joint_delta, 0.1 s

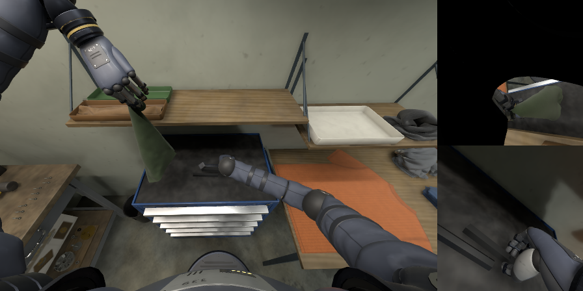R joints 40 17 -71 88 8 -73 70, 543 -23 980, 1 0 -100, 100 -2 1, 20, tips 16 29 124, 21 65 125, 4 64 125, -13 59 122, -28 61 109. L joints 100 50 -66 92 125 -110 -99, 470 225 1432, 36 -13 -92, 83 49 26, 0, tips 11 -42 125, 20 -50 125, 5 -52 126, -13 -47 122, -27 -49 109. Torso joints 937. Base. Head 0 49. Camera 128 0 1646, 66 0 -75, 0 -100 0

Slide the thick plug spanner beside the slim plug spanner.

R507495483497504507502485t500507498i500497500m500498499r500501500l500500500 L500500500498500499499500t507474489i500514494m500508497r500500500l500500500 B500500500 E500500
